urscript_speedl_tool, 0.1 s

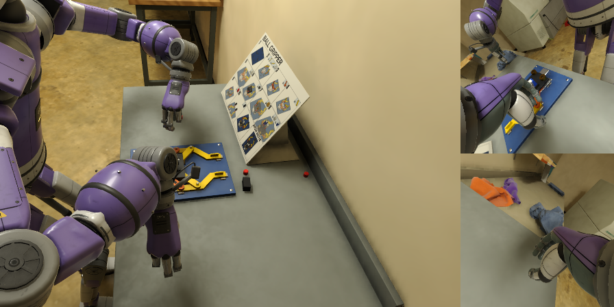R -68 646 316, 0 100 0, 22 0 -98, 28, tips 15 25 124, 24 68 125, 6 69 125, -10 40 66. L -127 642 777, 1 100 0, 15 0 99, 32, tips 15 -24 124, 24 -71 125, 6 -72 125, -10 -41 66. Base. Camera 1575, 7 70 71, 100 -10 0

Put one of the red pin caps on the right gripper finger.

speedl(in_tool([0.000, 0.000, 0.000, 0.00, 0.00, 0.00]), a=5) # right
rq_move(180) # right
set_thumb([0.000, 0.000, 0.000]) # right
set_index([0.000, 0.000, 0.000]) # right
set_middle([0.000, 0.000, 0.000]) # right
set_ring([0.000, 0.000, 0.000]) # right
speedl(in_tool([-0.013, 0.141, 0.034, -0.02, 0.00, -1.45]), a=5) # left
rq_move(186) # left
set_thumb([0.007, -0.058, -0.013]) # left
set_index([0.000, 0.024, -0.008]) # left
set_middle([0.000, 0.026, -0.008]) # left
set_ring([0.000, 0.000, 0.000]) # left
set_base([0.000, 0.000, 0.00])
